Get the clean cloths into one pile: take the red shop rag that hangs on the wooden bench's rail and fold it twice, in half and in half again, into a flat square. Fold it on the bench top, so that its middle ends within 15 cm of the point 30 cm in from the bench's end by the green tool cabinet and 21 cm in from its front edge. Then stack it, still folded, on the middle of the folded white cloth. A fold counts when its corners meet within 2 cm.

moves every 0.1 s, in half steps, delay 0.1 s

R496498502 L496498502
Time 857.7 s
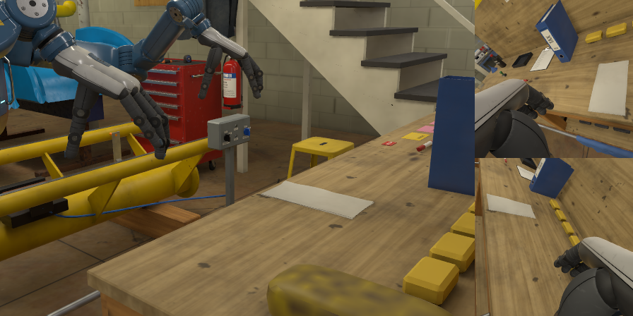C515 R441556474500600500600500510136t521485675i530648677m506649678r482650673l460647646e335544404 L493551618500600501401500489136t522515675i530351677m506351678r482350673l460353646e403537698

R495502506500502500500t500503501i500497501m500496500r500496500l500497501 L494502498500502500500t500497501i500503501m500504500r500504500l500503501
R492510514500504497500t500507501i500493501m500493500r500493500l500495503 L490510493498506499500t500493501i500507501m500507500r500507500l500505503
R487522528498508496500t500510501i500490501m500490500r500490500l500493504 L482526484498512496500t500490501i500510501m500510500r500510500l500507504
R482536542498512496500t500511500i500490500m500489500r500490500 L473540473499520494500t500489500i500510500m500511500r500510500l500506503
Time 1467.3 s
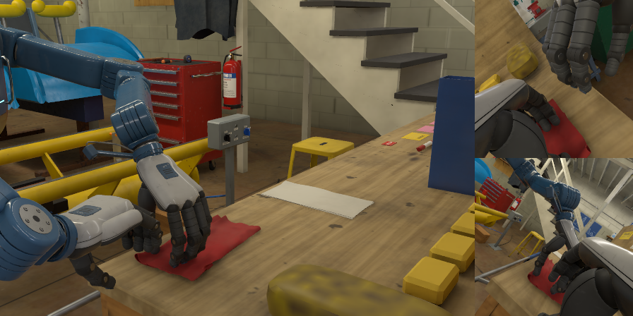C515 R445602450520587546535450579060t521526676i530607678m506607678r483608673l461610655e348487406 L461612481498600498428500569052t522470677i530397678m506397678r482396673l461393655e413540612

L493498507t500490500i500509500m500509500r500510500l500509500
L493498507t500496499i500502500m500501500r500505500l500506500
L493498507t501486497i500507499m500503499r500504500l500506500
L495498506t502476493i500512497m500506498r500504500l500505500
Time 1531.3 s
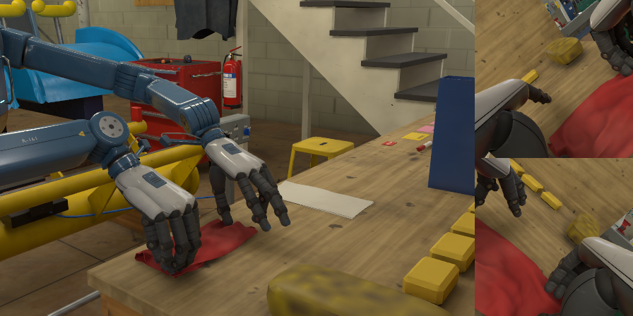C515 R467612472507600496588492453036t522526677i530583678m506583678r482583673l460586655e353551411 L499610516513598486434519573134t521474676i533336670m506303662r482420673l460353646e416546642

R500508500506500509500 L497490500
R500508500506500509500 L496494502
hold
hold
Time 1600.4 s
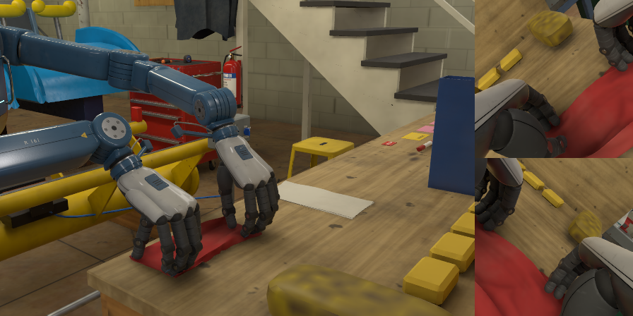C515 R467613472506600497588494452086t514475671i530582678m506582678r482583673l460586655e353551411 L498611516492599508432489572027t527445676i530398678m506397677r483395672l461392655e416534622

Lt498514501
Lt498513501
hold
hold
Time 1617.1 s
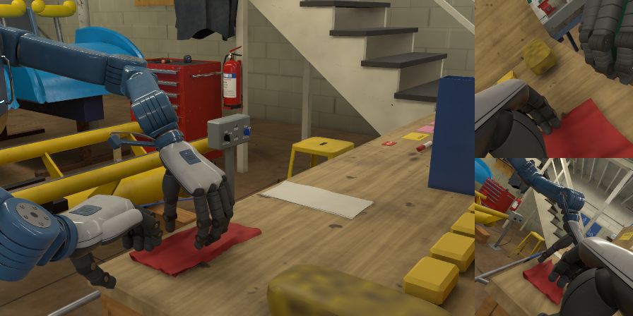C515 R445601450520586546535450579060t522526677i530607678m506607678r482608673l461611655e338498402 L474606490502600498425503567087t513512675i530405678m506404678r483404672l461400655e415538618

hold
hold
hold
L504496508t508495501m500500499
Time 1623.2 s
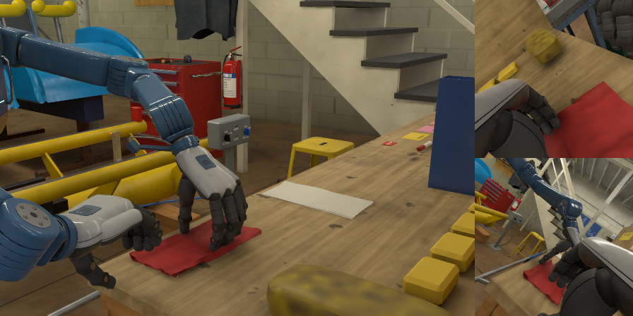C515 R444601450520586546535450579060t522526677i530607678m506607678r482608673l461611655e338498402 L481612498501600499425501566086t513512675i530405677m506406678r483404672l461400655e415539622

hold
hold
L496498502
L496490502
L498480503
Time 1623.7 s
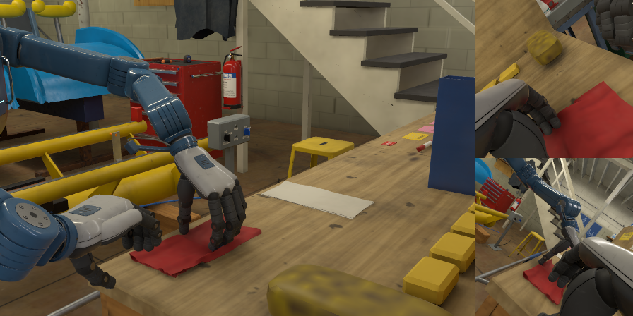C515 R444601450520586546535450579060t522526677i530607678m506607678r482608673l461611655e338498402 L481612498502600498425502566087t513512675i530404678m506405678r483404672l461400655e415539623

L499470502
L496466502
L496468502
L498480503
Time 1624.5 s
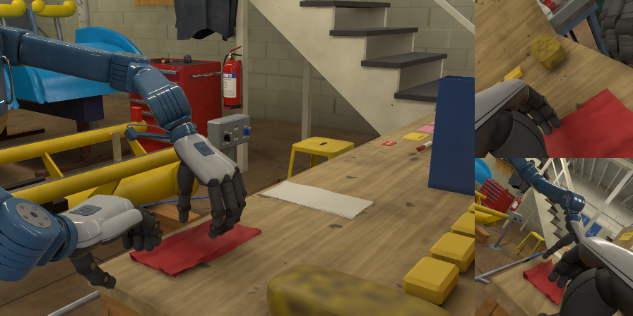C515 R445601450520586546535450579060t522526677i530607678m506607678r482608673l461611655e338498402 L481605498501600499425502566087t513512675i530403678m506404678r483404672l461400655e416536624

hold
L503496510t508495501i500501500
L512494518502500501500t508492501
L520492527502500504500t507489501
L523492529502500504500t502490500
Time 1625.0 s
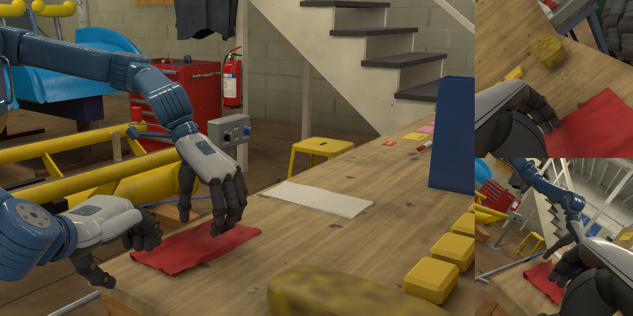C515 R445601450520586546535450579060t522526677i530607678m506607678r482608673l461611655e338498402 L482605500501600499425501566082t519507676i530404678m506404678r483404672l461400655e416536625

L519494526t501490500e502490497
L508496516502500501500t500490500e499494494
Lt500489500
L496500502t500489500
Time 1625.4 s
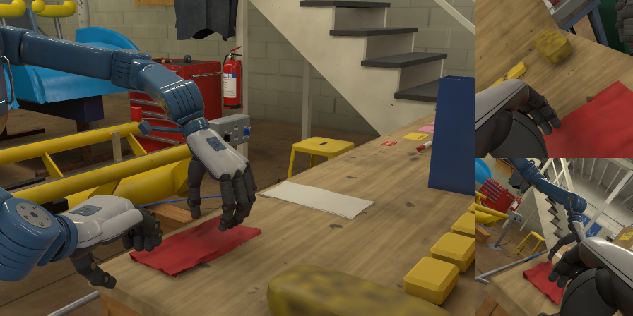C515 R445601450520586546535450579060t522526677i530607678m506607678r482608673l461611655e338498402 L486604505499600501425499567069t522494677i530404678m506404678r483404672l461400655e417534627

Lt500488500
L499500502t500489500
L499500502t500489500
L496500502t500489500
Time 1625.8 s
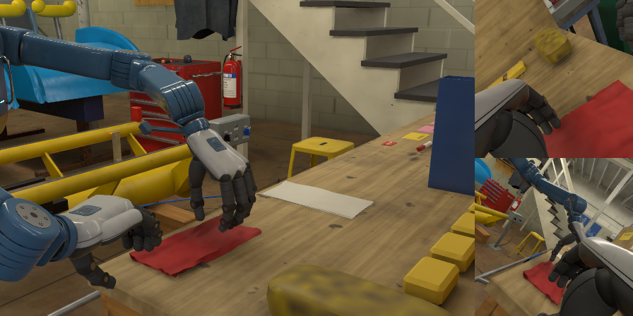C515 R445601450520586546535450579060t522526677i530607678m506607678r482608673l461611655e338498402 L486604505499600501425498567055t522480677i530404678m506404678r483404672l461400655e417534626

L496500502t500488500
Lt500493500
L498500503t500494500
L498502503i500501500m500501499
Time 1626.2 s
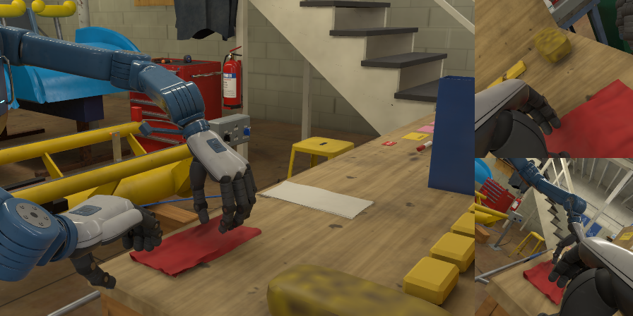C515 R445602450520586546535450579060t522526677i530607678m506607678r482608673l461611655e338498402 L486605505499600501425498567042t522467677i530404678m506404678r483404672l461400655e417535626

L499508502t500493499i500504500m500502499
L497514500t500498500i500500501m500500499
L496522502i500499500m500499500
L496524502
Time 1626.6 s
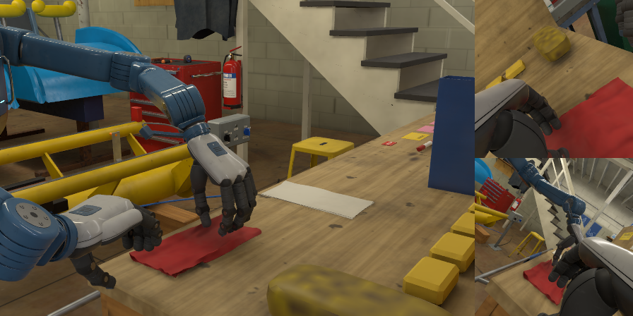C515 R445601450520586546535450579060t522526677i530607678m506607678r482608673l461611655e338498402 L486607505499600501425498567034t522462676i530406678m506405677r483404672l461400655e417536626

L498522503
L498514503
L499506502
hold
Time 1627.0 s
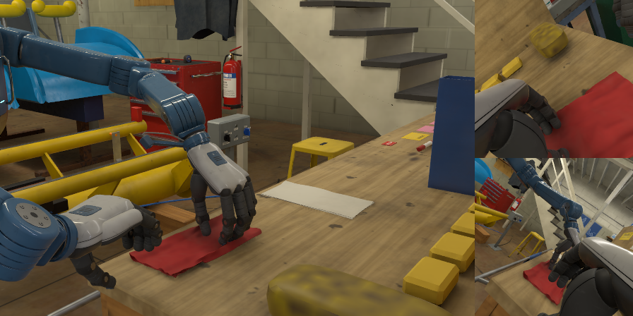C515 R445601450520586546535450579060t522526677i530607678m506607678r482608673l461611655e338498402 L486612505499600501425499567037t522463677i530405678m506404677r483404672l461400655e416539625

Lm500500501
hold
Lt498511500
Lt496521500
Lt496522500
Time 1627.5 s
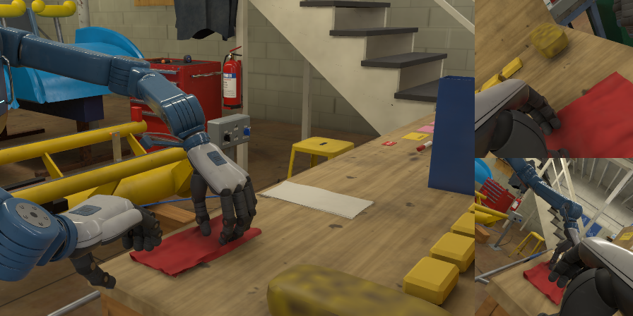C515 R444601450520586546535450579060t522526677i530607678m506607678r482608673l461611655e338498402 L486612505499600500425499567038t521465677i530405677m506405678r483404672l461400655e416539625

Lt497517500
hold
hold
hold
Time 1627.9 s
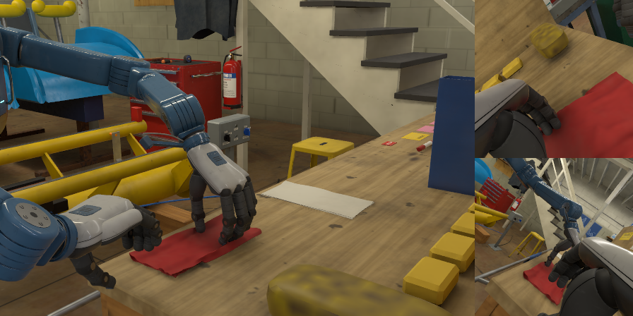C515 R444601450520586546535450579060t522526677i530607678m506607678r482608673l461611655e338498402 L486612505499600500425499567060t518487677i530406677m506405678r483404672l461400655e416539625

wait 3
L498502503503500502500
L498502503504500505500
hold
hold
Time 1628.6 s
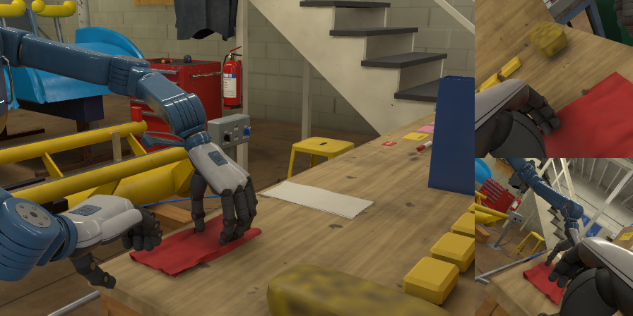C515 R444601450520586546535450579060t522526677i530607678m506607678r482608673l461611655e338498402 L486612505497600502425497567061t517488677i530406677m506405678r483404672l461400655e416539624

hold
Lt498508501
Lt498504502
Lt498505502
Lt498509500
Lt498515498
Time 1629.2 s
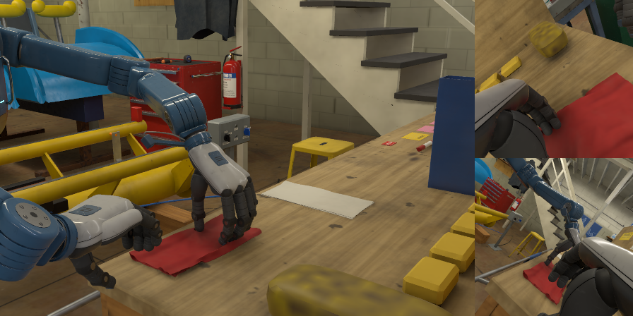C515 R444601450520586546535450579060t522526677i530607678m506607678r482608673l461611655e338498402 L486612505497600502425497567065t516492679i530406677m506405678r483404672l461400655e416539624

Lt498518496
Lt498515497
hold
hold
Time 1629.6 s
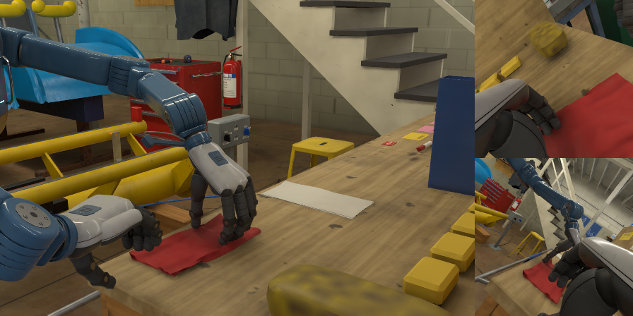C515 R444601450520586546535450579060t522526677i530607678m506607678r482608673l461611655e338498402 L486612505497600502425497567083t513510676i530406677m506406678r483404672l461400655e416539624

hold
L496498502
L496492502
L498482503
L499474504m500499500
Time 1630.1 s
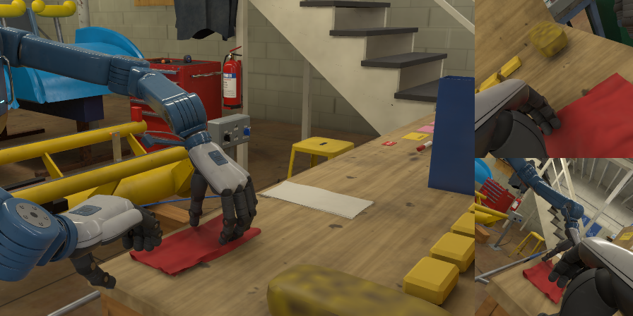C515 R445602450520586546535450579060t522526677i530607678m506607678r482608673l461611655e338498402 L486612505497600502425497567087t512513675i530405678m506405678r483404672l461400655e416539624

L507476515e504482495
L515484523e504490495
L525490533502500501500e500498500
L529496535
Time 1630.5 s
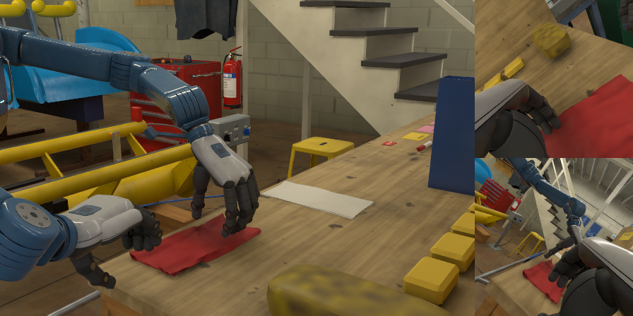C515 R444601450520586546535450579060t522526677i530607678m506607678r482608673l461611655e338498402 L488608507497600502426496567087t512513675i530405678m506404678r483404672l461400655e417536626

L527500531502500501500
L516506522
L506514512
L501518506
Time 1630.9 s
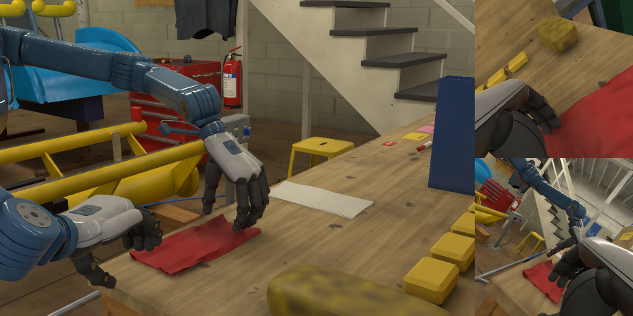C515 R445601450520586546535450579060t522526677i530607678m506607678r482608673l461611655e338498402 L494608513496600503426494567087t512513675i530405678m506404678r483404672l461400655e417536628

L498516503
L496512502
hold
L496504502
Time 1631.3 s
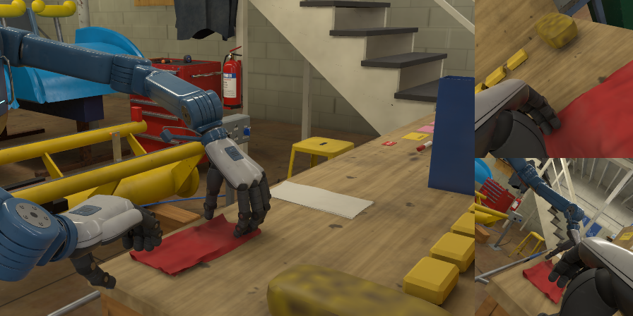C515 R445601450520586546535450579060t522526677i530607678m506607678r482608673l461611655e338498402 L494612514496600503426495567087t512513675i530405678m506405678r483404672l461400655e416538627

hold
hold
Lt502497500
Lt502496501
Lt502494501
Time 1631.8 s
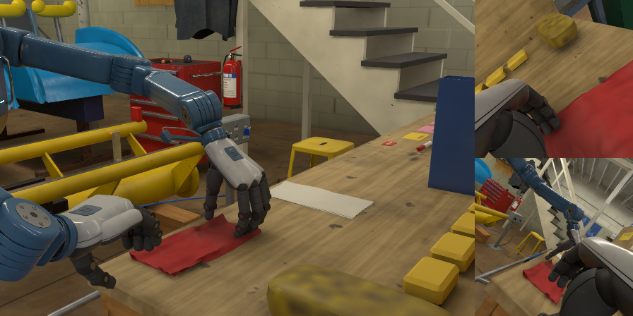C515 R444601450520586546535450579060t522526677i530607678m506607678r482608673l461611655e338498402 L494612514496600503426495567084t513511675i530405677m506405678r483404672l461400655e416538627

Lt502489501
hold
Lt502489500
Lt502488500
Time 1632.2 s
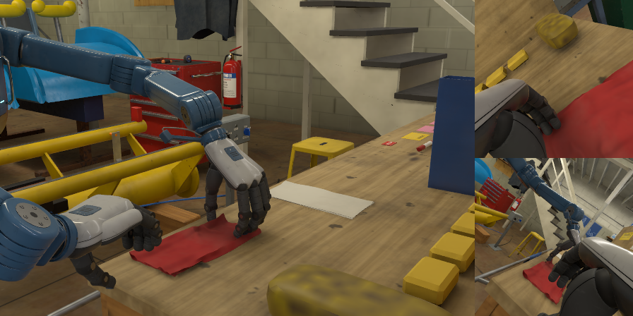C515 R444601450520586546535450579060t522526677i530607678m506607678r482608673l461611655e338498402 L494612514496600503426495567073t516500677i530405677m506405678r483404672l461400655e416538627

hold
hold
hold
hold
L496502502504498505500
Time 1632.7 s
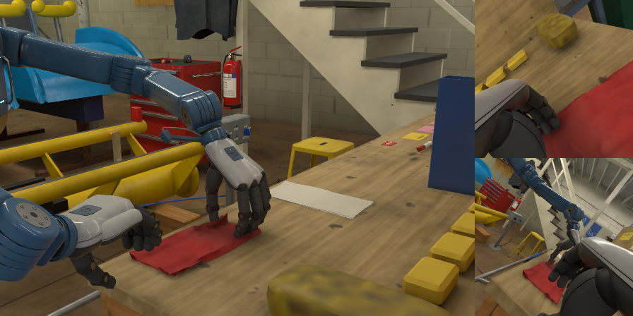C515 R444601450520586546535450579060t522526677i530607678m506607678r482608673l461611655e338498402 L494612514496600503426495567063t517489677i530405677m506405678r483404672l461400655e416538627

L497502500507500507500
L497502500505500506500
hold
L495502504502500501500
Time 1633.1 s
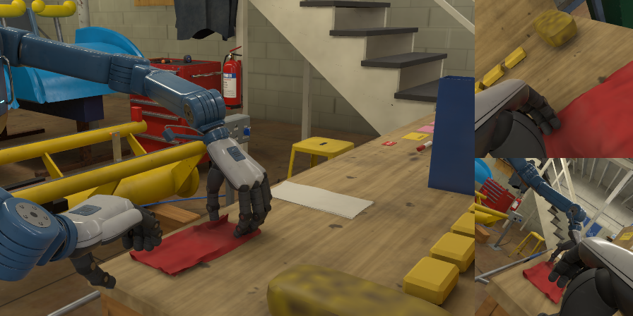C515 R445601450520586546535450579060t522526677i530607678m506607678r482608673l461611655e338498402 L494612514493600505426491566062t517489677i529405677m506405678r483404672l461400655e416537624

hold
hold
Lt502484500
Lt503480500
hold
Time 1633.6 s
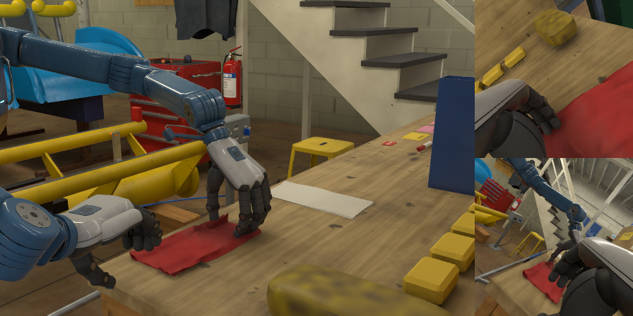C515 R444601450520586546535450579060t522526677i530607678m506607678r482608673l461611655e338498402 L494611514493600506426491566060t518486677i529405678m506405678r483404672l461400655e416537624

hold
hold
hold
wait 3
Lt502486500
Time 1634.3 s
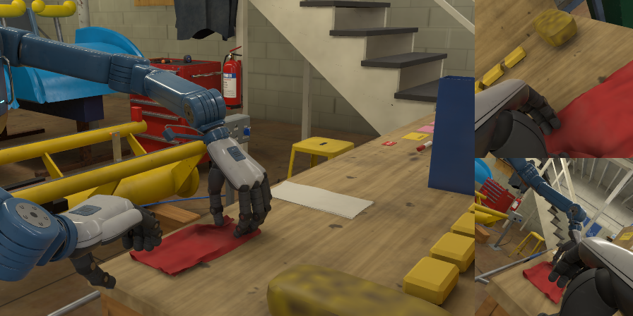C515 R444601450520586546535450579060t522526677i530607678m506607678r482608673l461611655e338498402 L494611514493600506426491566043t520469677i529405678m506405678r483404672l461400655e416537624

hold
hold
hold
hold
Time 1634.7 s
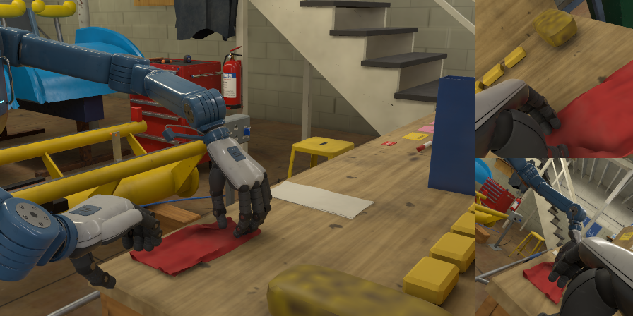C515 R444601450520586546535450579060t522526677i530607678m506607678r482608673l461611655e338498402 L494611514493600506426491566030t522456677i529405678m506405678r483404672l461400655e416537624

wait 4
L499502502507500507500
L501500498512500514500
L502500497516500516500
L498500499517500514500
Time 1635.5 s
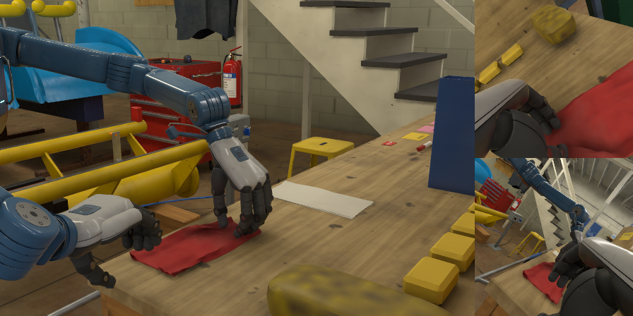C515 R444601450520586546535450579060t522526677i530607678m506607678r482608673l461611655e338498402 L495611513488599510426485566029t522456677i530405677m506405678r483404672l461400655e415536618

L496500502
hold
L495502506502500501500
hold
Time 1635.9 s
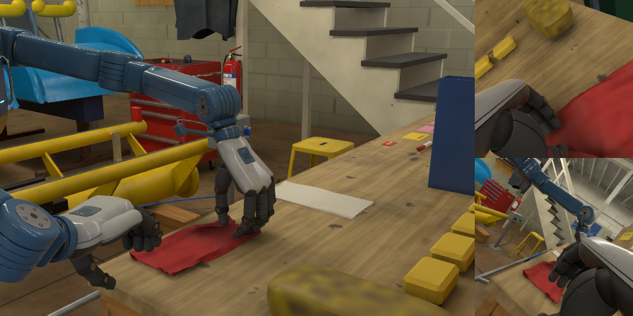C515 R445602450520586546535450579060t522526677i530607678m506607678r482608673l461611655e339498402 L495611513481597516427475564029t522456677i530406677m506405678r483404672l461400655e413534608

hold
Lt500489500
Lt501486498
Lt501485498
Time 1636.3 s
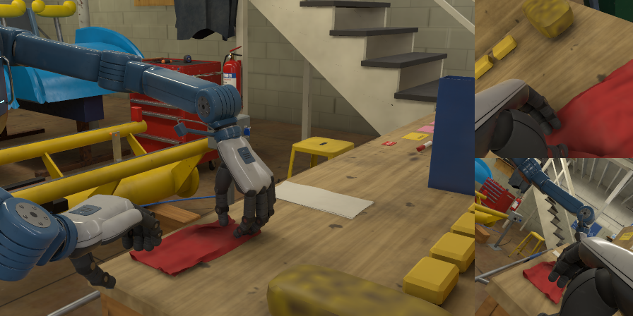C515 R444601450520586546535450579060t522526677i530607678m506607678r482608673l461611655e338498402 L495611513481597516428475564027t522454677i529406677m506405678r483404672l461400655e413534608

Lt502489497
hold
hold
hold
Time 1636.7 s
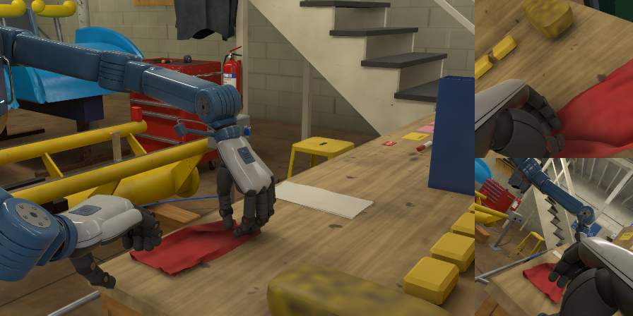C515 R444601450520586546535450579060t522526677i530607678m506607678r482608673l461611655e338498402 L495611513481597516428475564011t524437674i529406677m506405678r483404672l461400655e413534608

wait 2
Lt499513502
hold
Lt499513501
Lt498514501
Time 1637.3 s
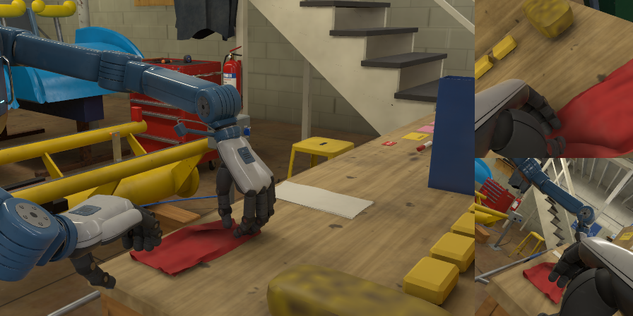C515 R444601450520586546535450579060t522526677i530607678m506607678r482608673l461611655e338498402 L495611513481597516428475564019t524446675i529406677m506405678r483404672l461400655e413534608

Lt498515501
Lt498515501
hold
hold
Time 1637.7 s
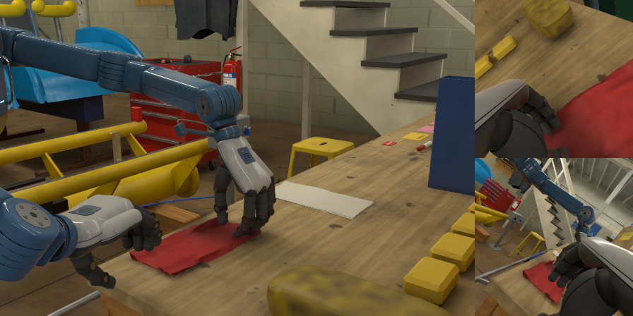C515 R444601450520586546535450579060t522526677i530607678m506607678r482608673l461611655e338498402 L495611513481597516428475564036t521463676i529406677m506405678r483404672l461400655e413534608

hold
hold
Lt498511500
Lt497522500
hold
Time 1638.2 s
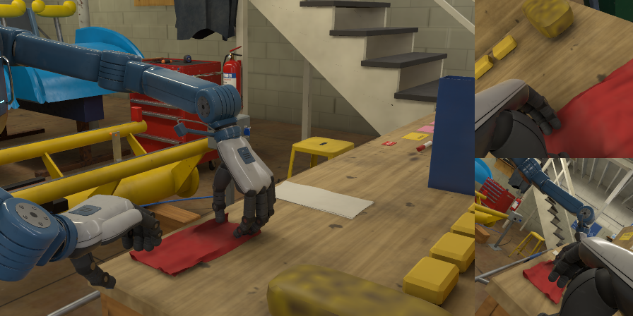C515 R444601450520586546535450579060t522526677i530607678m506607678r482608673l461611655e338498402 L495611513481597516428475564046t520472677i529406677m506405678r483404672l461400655e413534608

hold
hold
hold
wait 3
L495496504
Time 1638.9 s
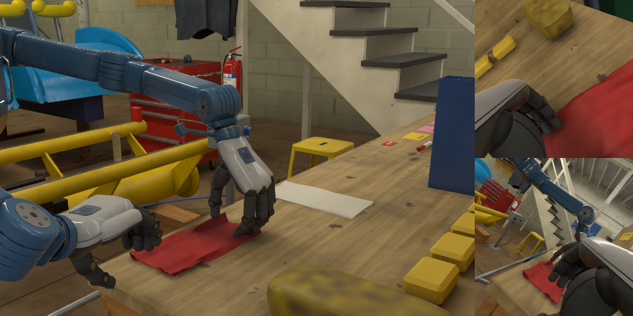C515 R444601450520586546535450579060t522526677i530607678m506607678r482608673l461611655e338498402 L495611513481597516428475564062t518489676i529406677m506405678r483404672l461400655e413534608

L495490504
L495478504
L495466504
L495462504
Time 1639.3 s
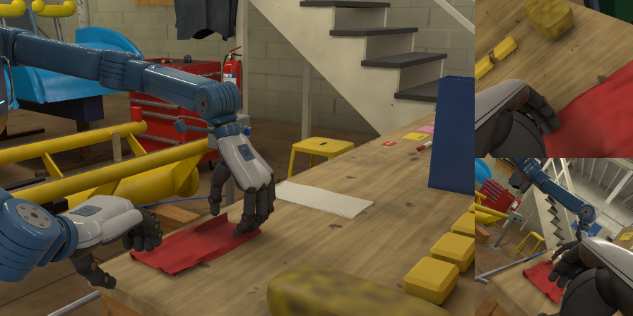C515 R445602450520586546535450579060t522526677i530607678m506607678r482608673l461611655e338498402 L495608513481597516428475564063t518489676i530405678m506404678r483404672l461400655e413533608

L498466503
L498478503
L496490502
hold
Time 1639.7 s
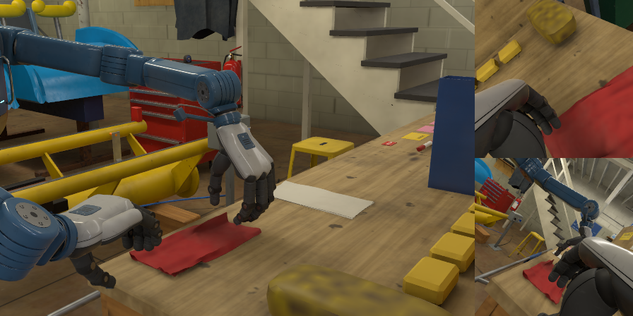C515 R444601450520586546535450579060t522526677i530607678m506607678r482608673l461611655e338498402 L495602514481597517428475564063t518489676i530405678m506404678r483404672l461400655e414530609

hold
hold
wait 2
L495496504
hold
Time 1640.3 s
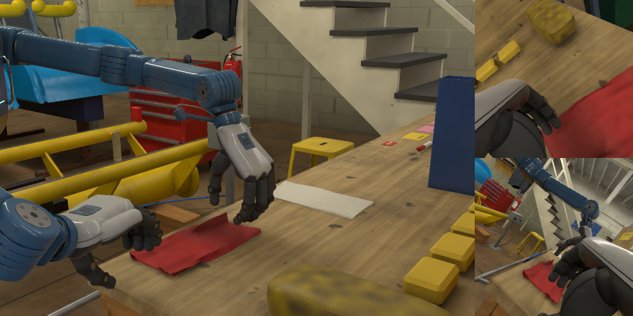C515 R445601450520586546535450579060t522526677i530607678m506607678r482608673l461611655e338498402 L494602513481597517428474564063t518489676i530405678m506404678r483404672l461400655e414530609

hold
hold
L491496496497506498500t504490500e496500492
L481496489492512494500t504487500e504502508
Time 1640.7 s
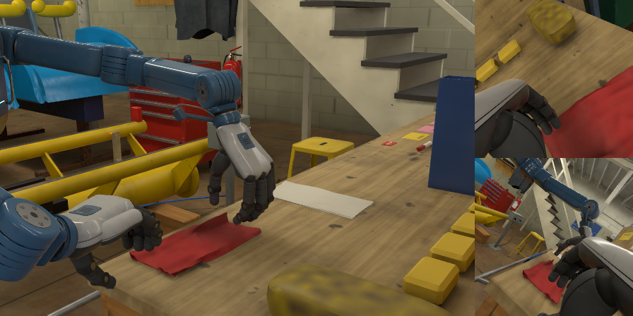C515 R445601450520586546535450579060t522526677i530607678m506607678r482608673l461611655e338498402 L494602513481597516428475565063t518489676i530405678m506404678r483404672l461400655e414530610

L471496482490516490500t503485500
L466496475487520488500t501488500
L464496472484522488500t500488500
L464496474483522490500t500494500
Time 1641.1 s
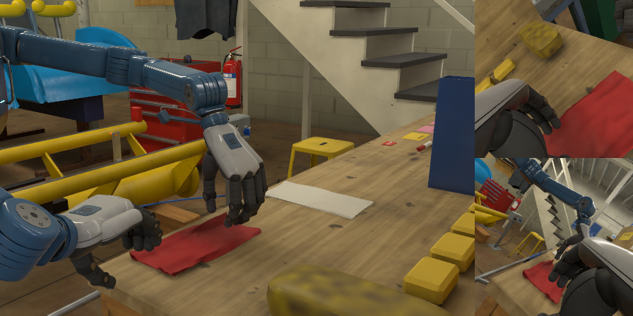C515 R445601450520586546535450579060t522526677i530607678m506607678r482608673l461611655e338498402 L489602508491599511436486576046t521471677i530405678m506404678r483404672l461400655e416531617

L468496477484520491500t500494500
L471498479489518492500t500498500m500501500
L481500489494510495500t500493499i500503500m500502500
L491500496496504499500t500498500i500500501m500500499
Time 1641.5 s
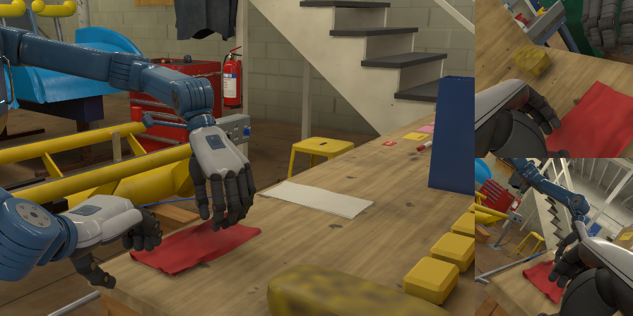C515 R445601450520586546535450579060t522526677i530607678m506607678r482608673l461611655e338498402 L484602502500600502447498585039t522465677i530405678m506405678r483404672l461400655e416536624

Lt500496500i500501500m500500499
L498500503t500501501i500498500m500499500
hold
L496500502
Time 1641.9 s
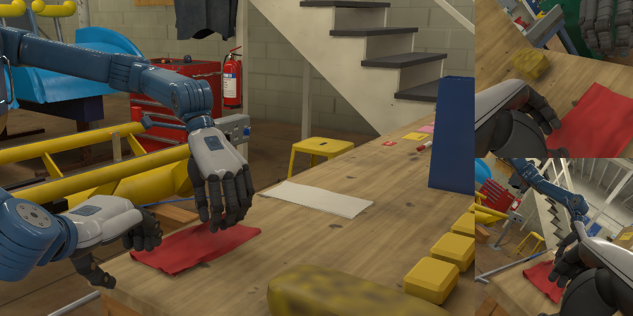C515 R445602450520586546535450579060t522526677i530607678m506607678r482608673l461611655e338498402 L483603501499600501448499585036t522462677i530405678m506405678r483404672l461400655e416537624

hold
hold
L498500503
hold
L499502502
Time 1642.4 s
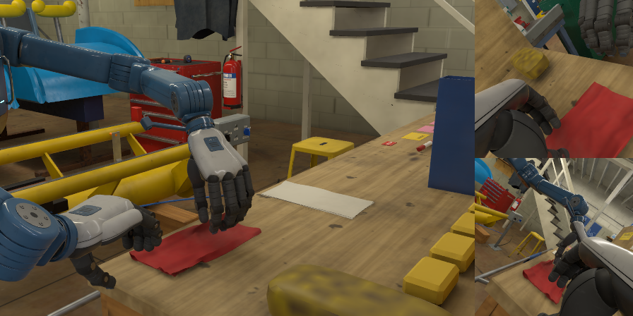C515 R445601450520586546535450579060t522526677i530607678m506607678r482608673l461611655e338498402 L483603501499600501448499585037t521463677i530404678m506404678r483404672l461400655e416537624

L497504500
L496514502
L496522502
L497528500
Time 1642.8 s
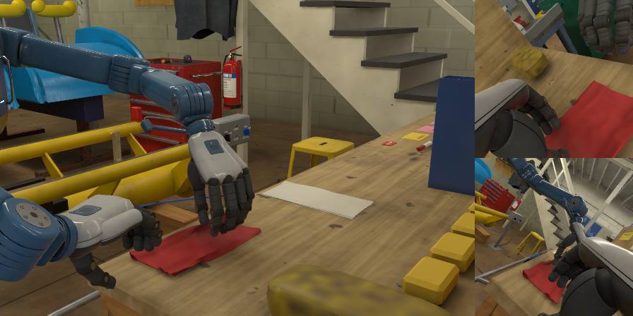C515 R445601450520586546535450579060t522526677i530607678m506607678r482608673l461611655e338498402 L483605501499600501448499585037t521463677i530404678m506404678r483404672l461400655e416539624

L497526500
L496522502
L498514503
L498504503
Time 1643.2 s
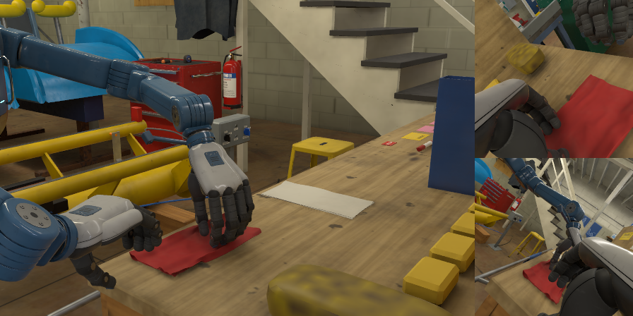C515 R445602450520586546535450579060t522526677i530607678m506607678r482608673l461611655e338498402 L483612501499600501448498585037t521463677i530404678m506405678r483404672l461400655e415542623

L498502503
hold
Lt500500499m500499500
Lt498510499
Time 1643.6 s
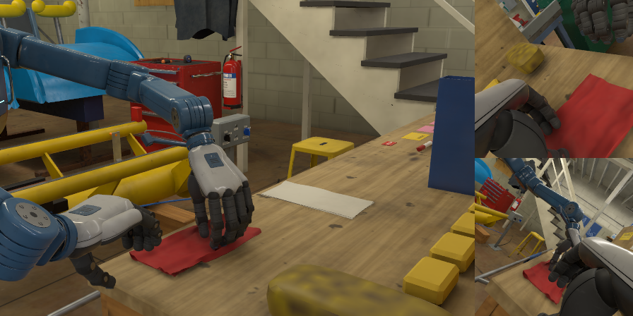C515 R444601450520586546535450579060t522526677i530607678m506607678r482608673l461611655e338498402 L483612501499600501448499585037t522463677i530404678m506405678r483404672l461400655e415543623

Lt496523500
Lt496524500
Lt497519500
Lt499511500
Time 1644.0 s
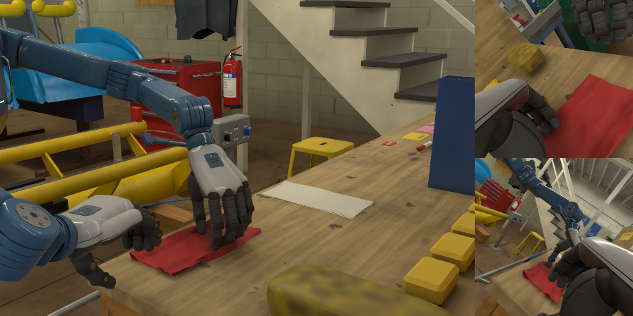C515 R444602450520586546535450579060t522526677i530607678m506607678r482608673l461611655e338498402 L483612501500600501448499585059t518485677i530405678m506405677r483404672l461400655e415543623

hold
hold
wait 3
L498500503503500502500
hold
